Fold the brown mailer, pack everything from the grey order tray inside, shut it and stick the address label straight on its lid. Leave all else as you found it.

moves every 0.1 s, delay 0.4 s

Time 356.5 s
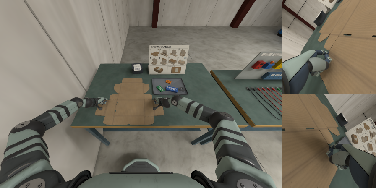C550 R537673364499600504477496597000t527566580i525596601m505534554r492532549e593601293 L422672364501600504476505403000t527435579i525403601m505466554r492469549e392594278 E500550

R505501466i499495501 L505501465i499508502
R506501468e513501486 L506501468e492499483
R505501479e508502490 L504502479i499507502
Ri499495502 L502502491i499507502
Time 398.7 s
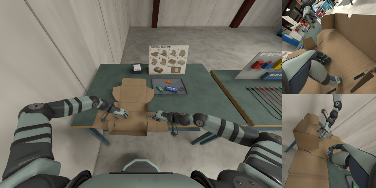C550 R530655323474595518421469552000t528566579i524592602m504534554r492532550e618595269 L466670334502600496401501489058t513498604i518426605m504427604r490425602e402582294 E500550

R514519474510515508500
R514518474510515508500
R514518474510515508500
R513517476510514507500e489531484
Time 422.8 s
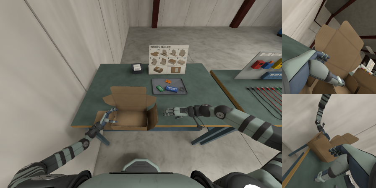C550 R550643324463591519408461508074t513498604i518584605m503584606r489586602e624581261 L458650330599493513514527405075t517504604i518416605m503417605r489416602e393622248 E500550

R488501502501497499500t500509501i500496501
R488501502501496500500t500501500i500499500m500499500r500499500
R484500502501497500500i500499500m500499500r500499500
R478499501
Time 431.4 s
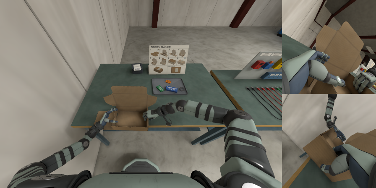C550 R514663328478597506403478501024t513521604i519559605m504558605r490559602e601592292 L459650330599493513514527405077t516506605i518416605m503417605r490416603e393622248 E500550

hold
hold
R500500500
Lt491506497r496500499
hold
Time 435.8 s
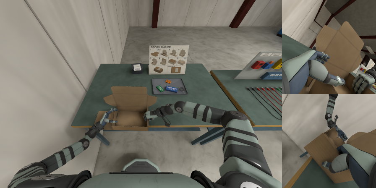C550 R513665328478597506403478501003t513530604i517546605m504546605r489546603e600594292 L459651330599493512514527405074t517504605i518416605m503417605r489416602e393622248 E500550

R506496500 Lt492504499r496501500
R506497500
Lt492503499
hold
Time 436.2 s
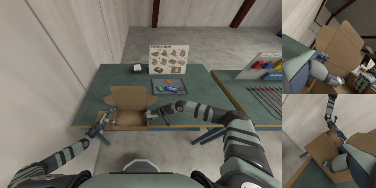C550 R514664328478597506402478501003t513531604i518546605m504547605r490547603e601593292 L459651330599493513514527405074t517503604i518416605m503417605r489416603e394622248 E500550

Lr496501500
Lt491503499
hold
R504502500
R504506500 Lt491503499
R504510500500500502500
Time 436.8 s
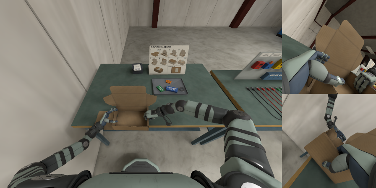C550 R514663328478597506402478501003t513531604i518546605m504547605r490547603e601593292 L459651330599493512514527405074t517503605i518416605m503417605r489416602e394622248 E500550

R504512500 Lt491504498r496502500
R503513500500501502500
R503514500500501502500
R503516500
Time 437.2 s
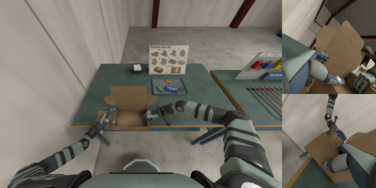C550 R514664328478597506402478501003t513531604i518546605m504547605r490547603e601593292 L459651330599493512514527405075t517504605i518416605m503417605r489415602e394622248 E500550

R503516500t505535479m500489494r501493497
Lt493506498
hold
R503516499 Lt494506498r497502501
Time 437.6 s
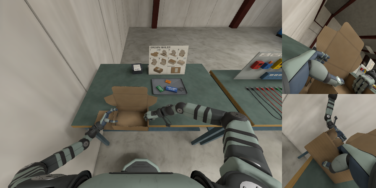C550 R514667329474596507404474500003t514531603i518546605m504546605r490546603e600595292 L458651331599493513514527405073t515502605i518416605m503417605r489416602e393623249 E500550

Rt502521491i499487494m499493497r500496498
Rt500502500i500499500m500499500r500499500 Lr498502501
Rt500499500i500501500m500501500r500501500
Lt493507498
Rt500499499i500500499m500500499r500501500
Ri500501500m500501500r500501500
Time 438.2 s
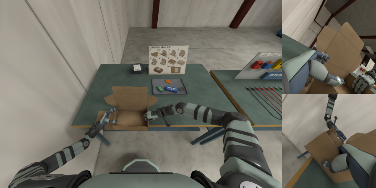C550 R514667329474596507403474500004t514530603i518547606m506547605r490548603e600595292 L458651331599493512514528405073t516502605i518416605m503417605r489416602e393623249 E500550

Rt500497500i500504500m500505500r500505500 Lt492504498
Rt500492501i500510500m500510500r501509499
Rt499490501i500513499m498509500r500510499 Lr496501500
Rt499494501i499512499 Lt492504499
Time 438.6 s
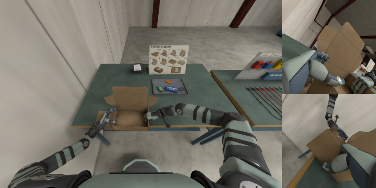C550 R514669328475597506403475501008t514528604i518548605m506548605r490549603e600596291 L459651331599493512514527405075t517504604i518416605m503417605r490416602e394623248 E500550

Rr499503500
hold
Rm499500500 Lt493503499r496501500
R502505499i501499500
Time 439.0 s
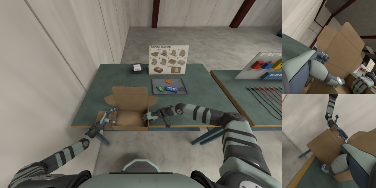C550 R514669328475597506403475501024t513521604i518559605m505557605r490558602e600596291 L459651331599493513514527405074t517504604i518416605m503417605r490416602e393623248 E500550

Ri501498500
Rt499497500i501497500
Ri500496500 Lt492503498
R501498499499500499500 L500506498t492506497i500497500m500497500r496498500
R501485499499500497500t499497501i500497501 L500504498t492509496i500494499m500494500r495495500
R499469500500500496500t500499501e505485501 L499501498t492510496r496494500
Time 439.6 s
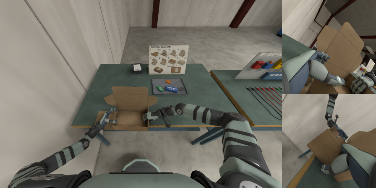C550 R514669328475597506403475501027t513521604i518562605m503558605r489559602e600596291 L459651330599493512514527405075t517504605i518416605m503417605r490416602e393623248 E500550

R498458499501500494500t500501500 L498499498t493509496r496494500
R495459498500502493500t500503500i500498500m500497500r500497500 L497497498
R490466498499507493500t500505499i500497499m500499500 L496496498t497502499
R484477497499511493500t501516496i500491498m500496499 L492494498t499499501
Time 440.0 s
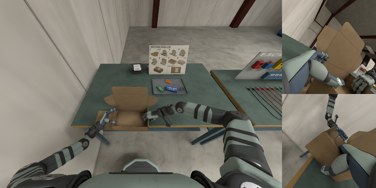C550 R514662328479598506402479502028t512518605i518559605m503558605r489559602e601592291 L458650330599493512514526405080t514508603i518412604m503412605r488412602e392622247 E500550

R479486496499514493500t500502500i500498500m500499500 L486493497t502497502r503501500
R475495496499516493500t501509498i500496499m500497499 L482493496t503498502r504502500
R473502496499515494500t500494502i500503501m500500501 L481493496
R471512497500511496500e469509516 L481493497t502500501
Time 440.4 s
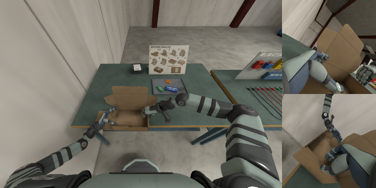C550 R512649327489599506401488509022t512522604i518556605m503557605r489557602e601585293 L457649329599493512514526404080t509513601i518412605m503411605r485408602e392620247 E500550

R469527499500505498500e467520513 L481493496
R473529499e472522508 L485494497e495492501
R487516499e486513503
Re497505500
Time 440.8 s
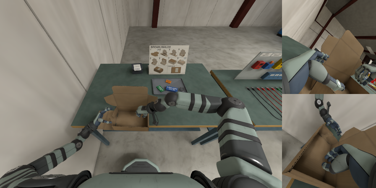C550 R501648326499600505405498531014t513527604i518553605m503555605r489556602e591582300 L449646328599493513514526404080t512510603i518412605m503411605r489410602e389617245 E500550

R502500498 L502499498
hold
R500505499 L500501499499501503500t500497501i500503501m500503500r500504500
R499516501500501500500 L498506500498503508500t500495501i500505501m500505500r500505500
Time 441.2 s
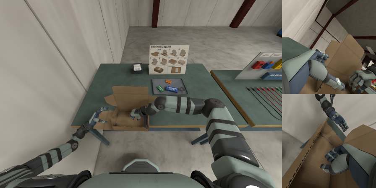C550 R492657326501600505406499533019t513523605i518555605m503555606r489556602e581589304 L444644327599493513514526404080t512510603i518412605m503411605r489410602e387613244 E500550

R499522501 L497509501497504513500m500505500r500505500
R500519500 L496509501497505515500t500495501m500505500r500505500
R501513499 L496509501497505515500t500495500i500499499m500505500r500505500
R501510499 L497509500496505514500
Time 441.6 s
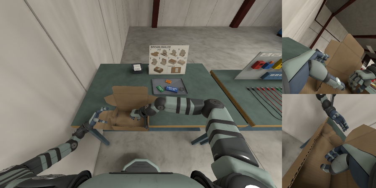C550 R492659326501600505406499533020t513523605i518555605m503555606r489556602e580590304 L444645327599496511512525404080t513509604i518413605m503412605r489412602e386613245 E500550

R500509499 L497509500496505514500i500497498
R500509498 L497509501497505515500i500497498
R500508499 L499513500497504513500t500497500i500494498m500501500
R500508499 L504522499498503509500t500487501i500499500m500504500
